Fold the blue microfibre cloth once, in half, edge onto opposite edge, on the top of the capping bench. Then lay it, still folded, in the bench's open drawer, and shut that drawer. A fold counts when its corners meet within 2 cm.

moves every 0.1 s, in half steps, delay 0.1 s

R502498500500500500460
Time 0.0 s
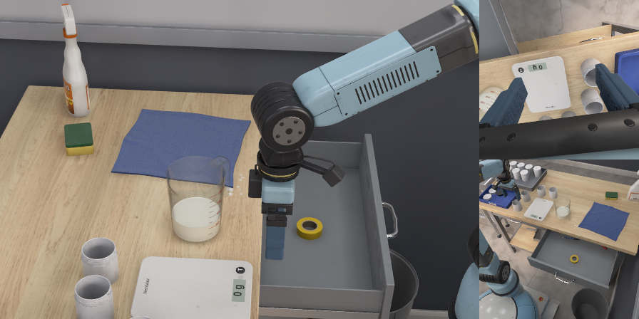C535 R519716503500600500495500400094e623623525

R500500516500498500460
R498506545500494500460
R497510575500492500460
R495514598500490500460
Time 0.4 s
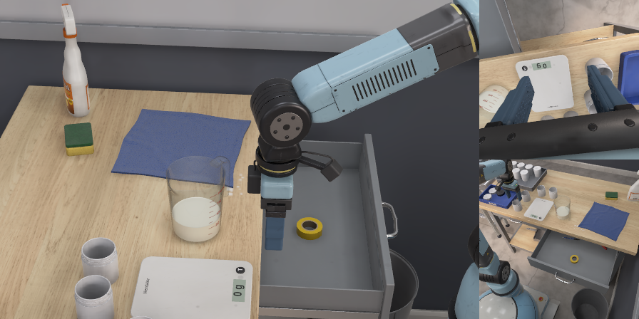C535 R519718512500600500498500400065e623623526

R495516610500488500467
R494518614500486500500
R494518614500486500500
R494518612502488500500
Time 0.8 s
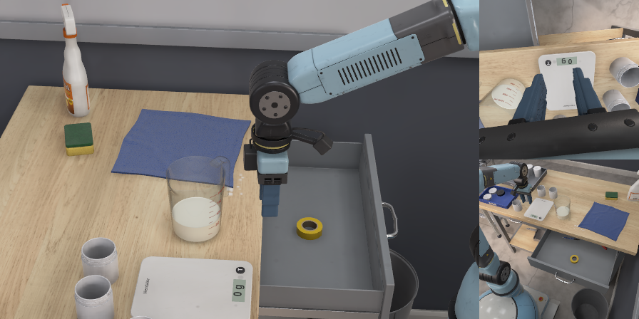C535 R517722535500600499507499400032e621623528

R494518612502488500500
R494518612502488500500
R494518614500486500500
R494518612500486500500
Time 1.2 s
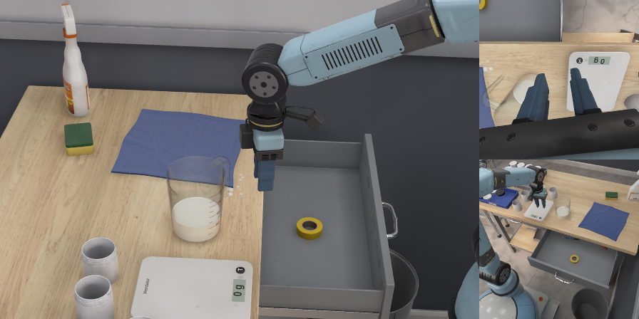C535 R516726558500600500517500401032e615624531

R492518613502488500500
R492518611502488500500
R494518612500488500500
R496518612500488500500
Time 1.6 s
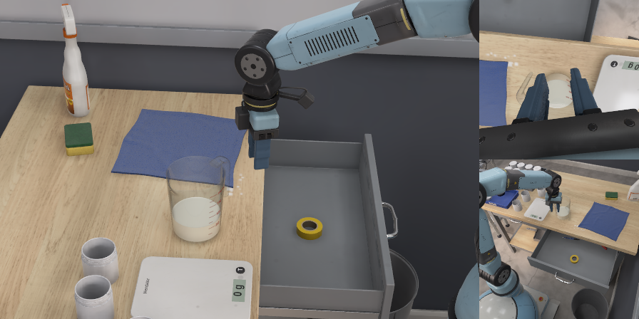C535 R514731581500600500525499403032e605626536

R494518614502486500500
R494518612502486500500
R494518612500488500500
R494518612500488500500
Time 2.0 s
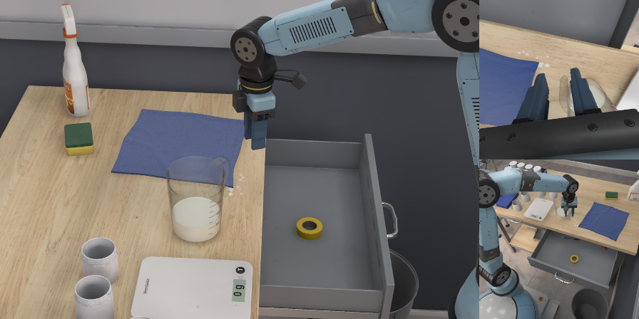C535 R513735605501600500535499406032e594630544

R492518611501488502500
R494520612501488502500
R494522612500488500500
R495526610500488500500
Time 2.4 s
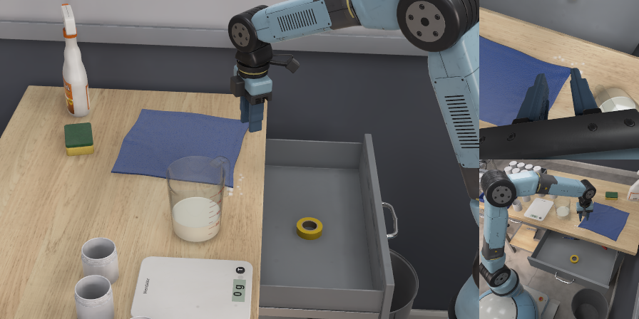C535 R512740628500600499543499410032e583637556

R493530607502488500500
R495536608502490500500
R494542605502492500500
R496546604500494500500e457554570
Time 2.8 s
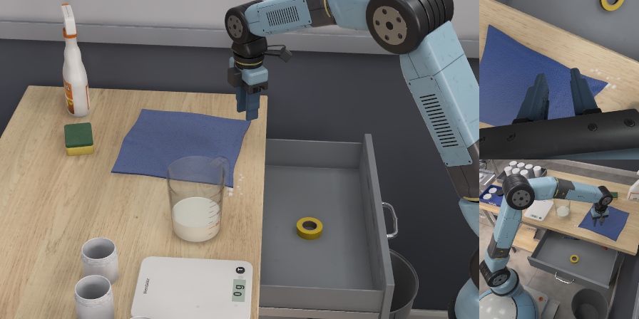C535 R510747650501600500549500413032e575646571

R495550600500494502500e459558570
R495556600502494500500
R495554591502496500500
R496554579502496500500
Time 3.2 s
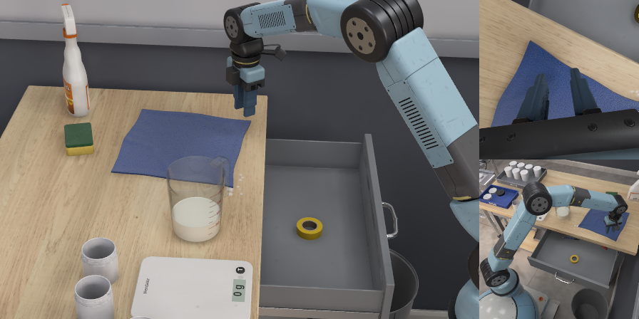C535 R509759671501600500553499415032e567659585

R499548557
R499544531
R500530510
hold
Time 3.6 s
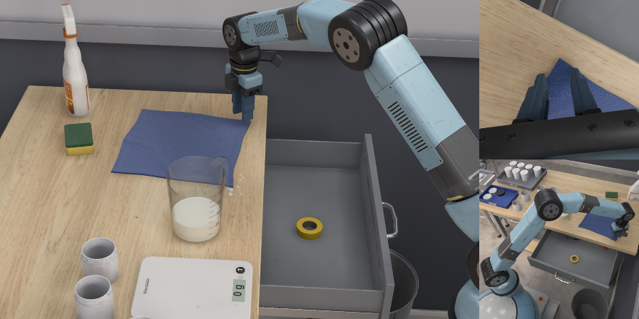C535 R509769679500600500554500416032e564666593

R500500500
hold
hold
R502496499
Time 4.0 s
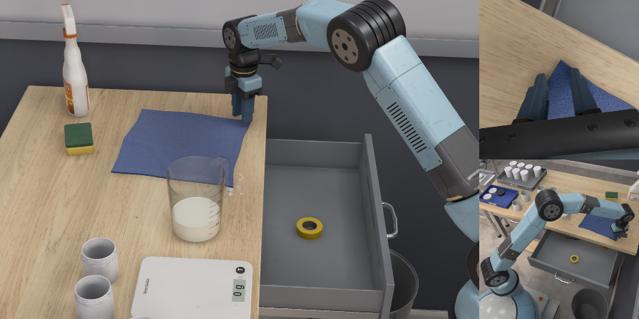C535 R508769679500600500554500416032e564667593

hold
R502498499
R505502495
R508504492
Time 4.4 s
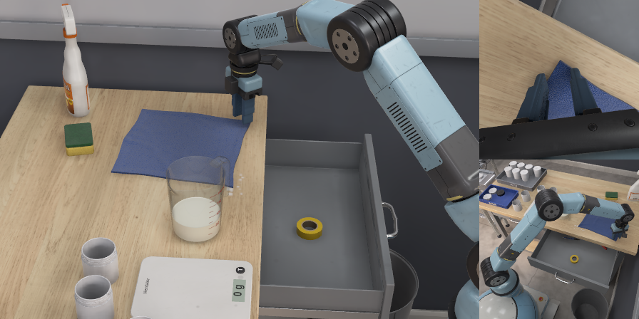C535 R509769678500600500554500416032e564666592

R508504492
R505506495
R502508499
R500510500
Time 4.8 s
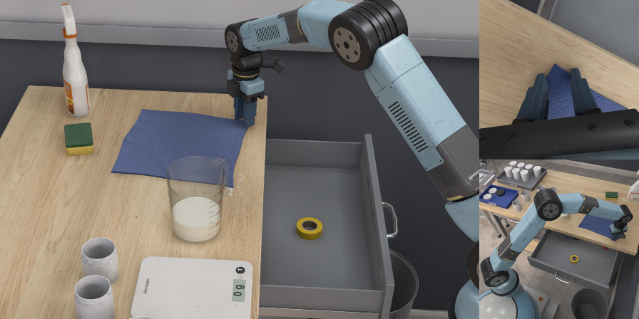C535 R510771677500600500554500416032e564666592

R500510500
R502510500
R502496500
hold
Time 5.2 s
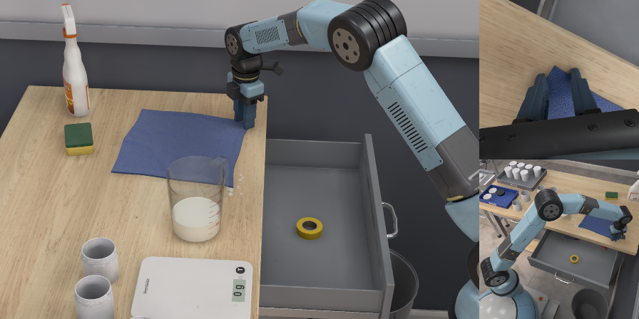C535 R510772677500600500554500416032e564666592

hold
hold
hold
hold
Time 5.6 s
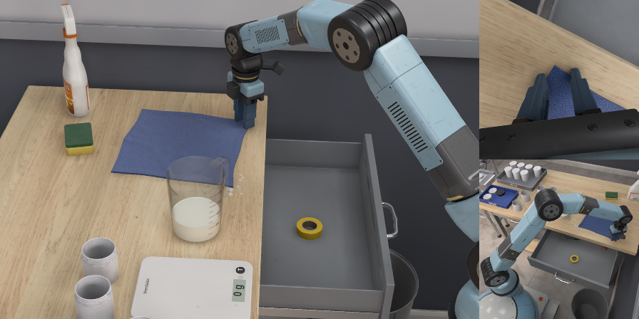C535 R510772677500600500554500416032e564666592

R502502500
R502504500500500500490
R500504500500500500490
R500504500500500500490
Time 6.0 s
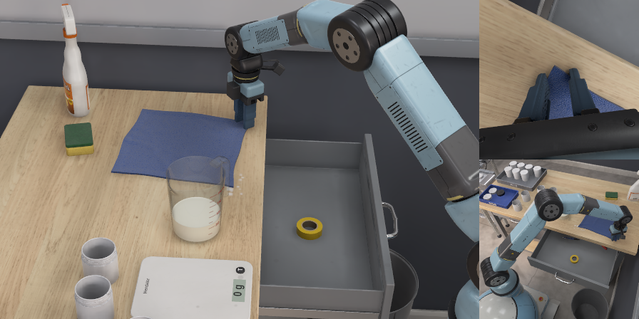C535 R510772677500600500554500416022e564666592

R500504498498500500490
R502502499498500500490
R502502500500500500494
R502504500500500500495
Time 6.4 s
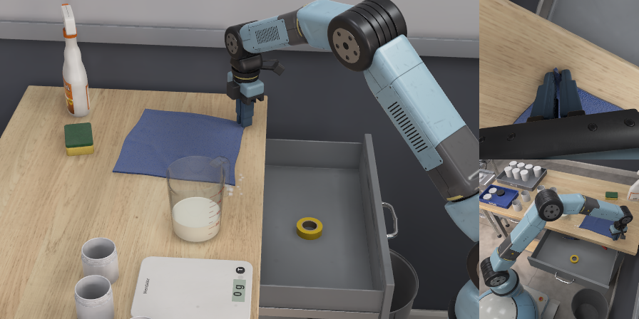C535 R510772677500600500554500416006e564666593

hold
hold
hold
hold
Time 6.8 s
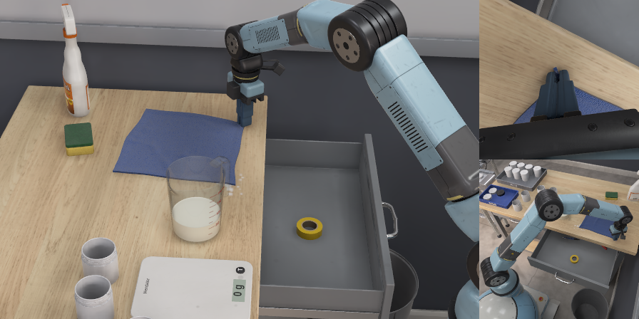C535 R510772677500600500554500416005e564666593

R502502500500500500490
hold
hold
hold
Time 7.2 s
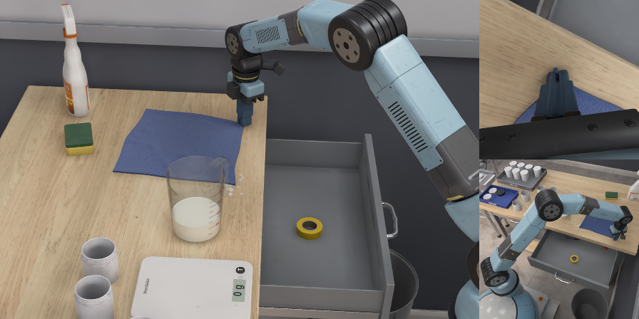C535 R510772677500600500554500416004e564666593

hold
R510476494500504498500
R518448486500512498500
R519418474502524500500
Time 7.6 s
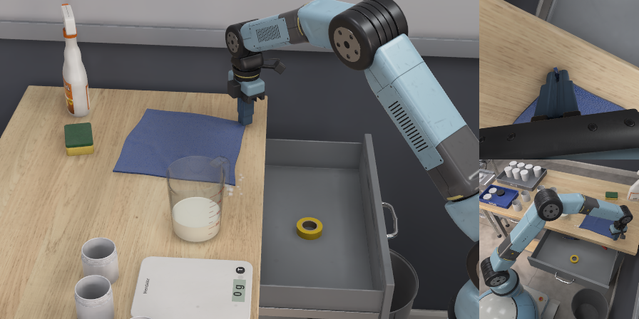C535 R511768676500600500551500414004e566663590

R513408464500536500500
R503412453500546500500
R496428448500550500500
R491446442500552500500
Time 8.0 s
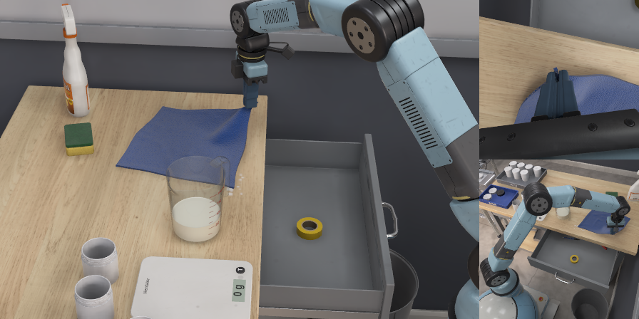C535 R512751667500600501523501403004e569654579

R492464438498554500500
R490482438498554500500
R490492436500554500500
R490504436500554500500
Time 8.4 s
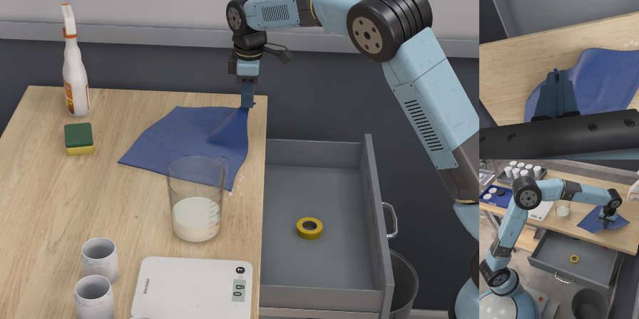C535 R510746654500600500484500401004e569648568

R490514436500554500500e485490449
R490524436500552500500
R490532430500552500500
R491544426500552500500
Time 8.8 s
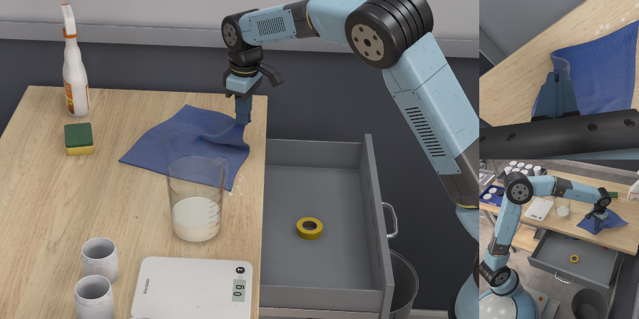C535 R508751641500600501449501414003e567646558

R489552423500550500500
R491548434500542500500
R494536449500530500500
R496518472498516500500
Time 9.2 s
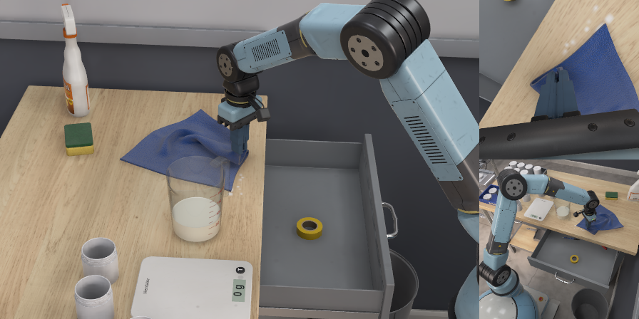C535 R506761627500600501426501433003e563646550

hold
R502498500500502500500
hold
hold
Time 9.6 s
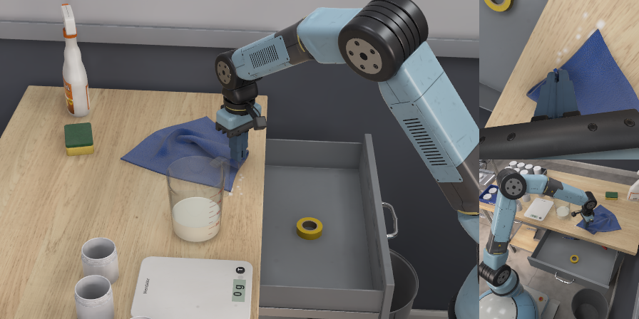C535 R505762626500600501424501435003e563647549

hold
R502498482500506500500
R502500466500514500500
R502502455500516500500
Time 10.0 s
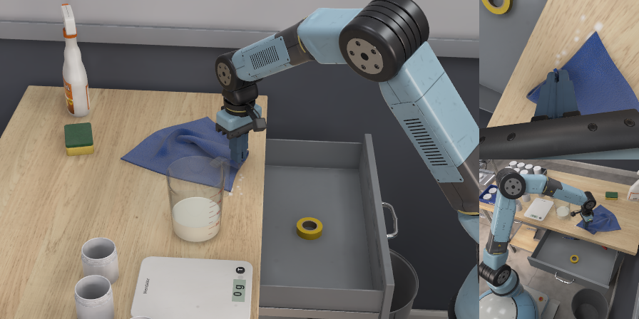C535 R506763622500600501421501438003e564646547

R502508457500516500500
R498514456500512500500
R492522463500508500500
R492526471
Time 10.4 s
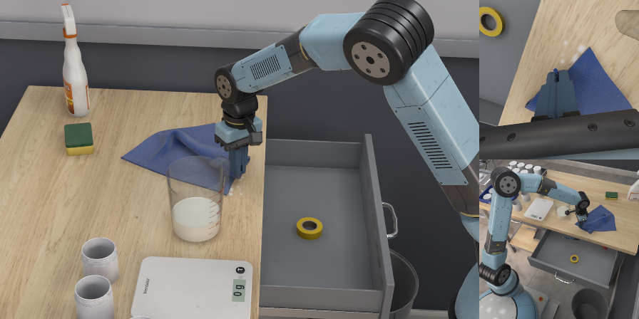C535 R505766614501600501416501445003e563645542

R492526480500500500531
R496514489
hold
hold
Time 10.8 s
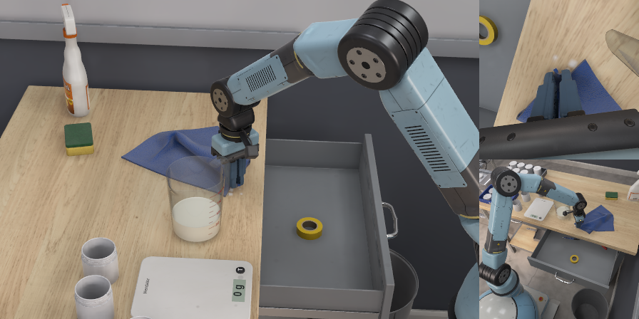C535 R504770611501600501416501445019e562646542

hold
hold
hold
hold
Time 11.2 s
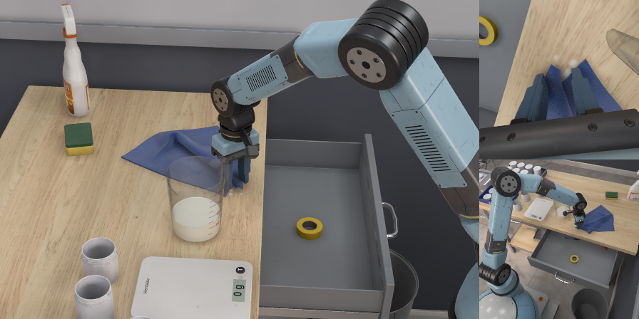C535 R504770611501600501416501445034e562646542

hold
hold
R502496500
R502494500
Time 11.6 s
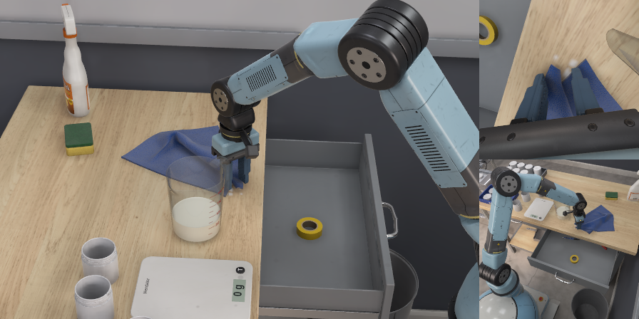C535 R504770611501600501416501445034e562646542

hold
hold
hold
R500472498
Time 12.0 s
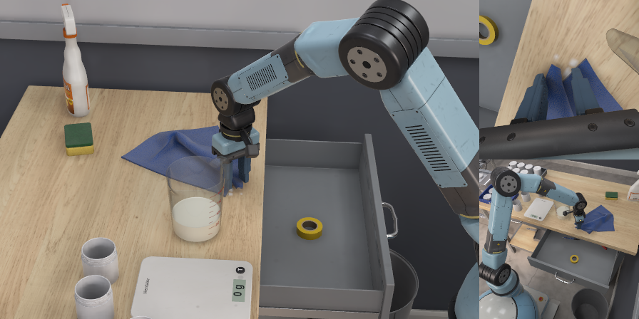C535 R504769611501600501416501445034e562646542

R499446504e519486490
R496428524498494501500e518488500
R490434551498488501500
R487456579498482501500
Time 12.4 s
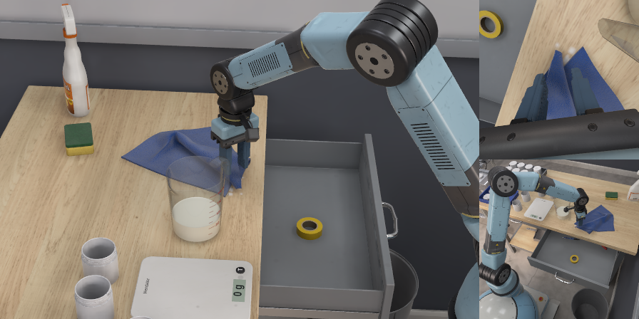C535 R503757616500600500419500442034e565644542

R481482596498478501500
R481496605498476501500
R480498604500474502500
R481496605500474502500
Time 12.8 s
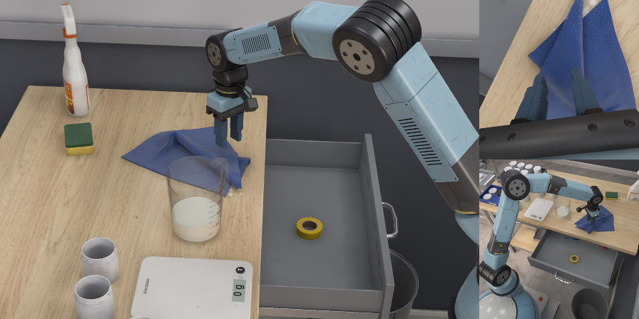C535 R499755637500600498430498429034e560651556

R480496604499476504500
R481496605497476503500
R481498605498476501500
R483506597500476502500
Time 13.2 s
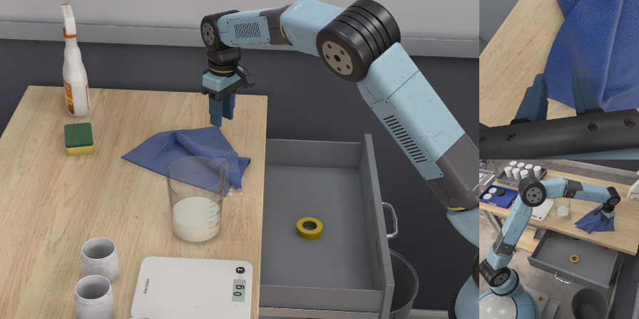C535 R495755659499600496443496418034e555662574

R484516585500480502500
R488534559500486502500
R494550534500492502500e482540531
R497550512
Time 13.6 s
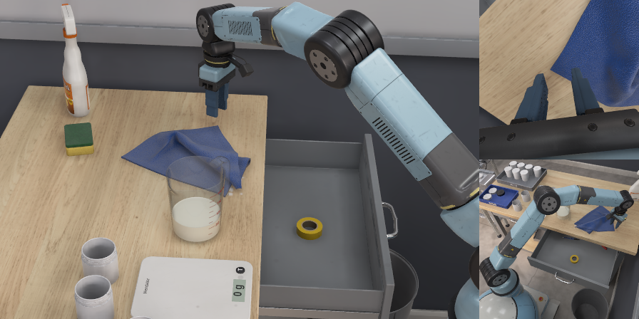C535 R492762672498600495453495412034e552672585

R501544504
R502524499
R502508500
hold
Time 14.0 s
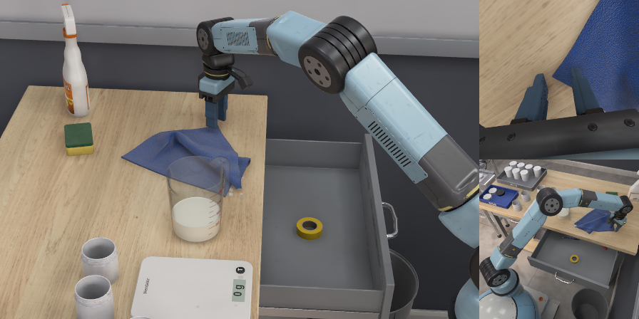C535 R492769672498600496453495412034e551675586

hold
hold
R499504496
R497512495500498500500
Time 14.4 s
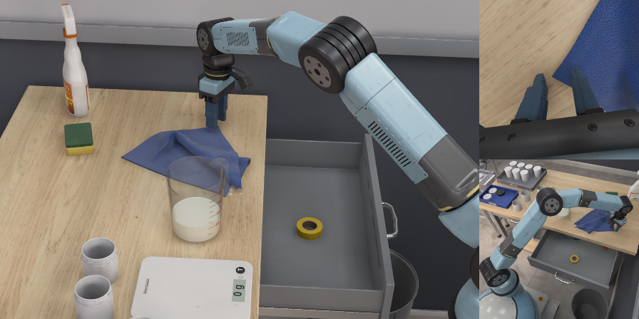C535 R492769672498600496453495412034e550675586

R497516495
R500512498500500500487
R499506494
R496500491500500500475
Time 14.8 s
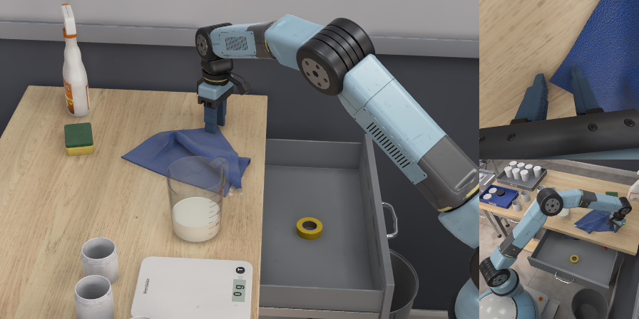C535 R491772671498600495453495412030e550676586

R495498486
R495500488500500500490
R495500488500500500494
R496500491500500500495
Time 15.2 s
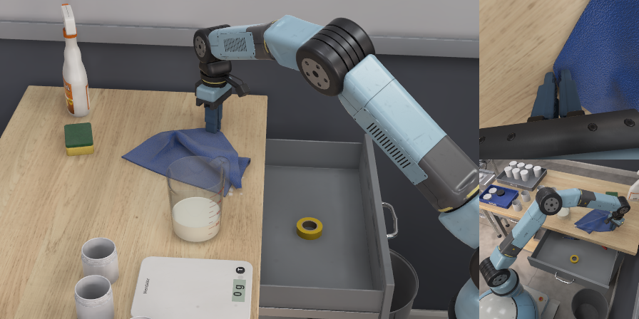C535 R490772669498600495453495412010e549675585

R497500493500500500495
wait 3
R502500500500500500490
hold
hold
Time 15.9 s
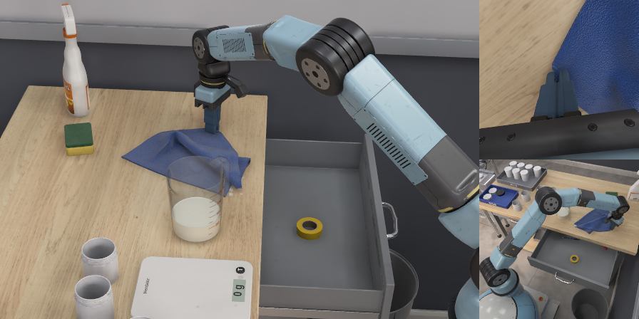C535 R490772668498600496454495412004e549675584

R493476494500504498500
R484450488502508499500
R468428478505514497500
R455424471505520495500
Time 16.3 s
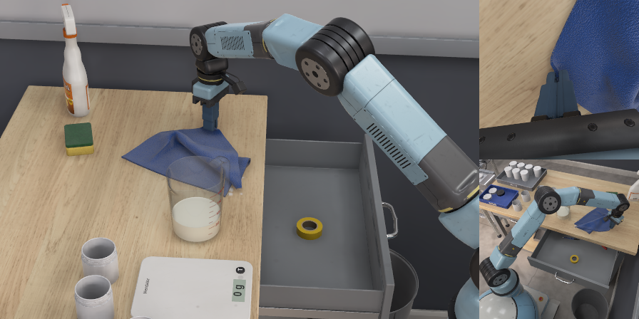C535 R487766667499600497450497413004e549673581

R441430461506524493500
R436442458508528494500
R429460452508532494500
R424478449508536494500
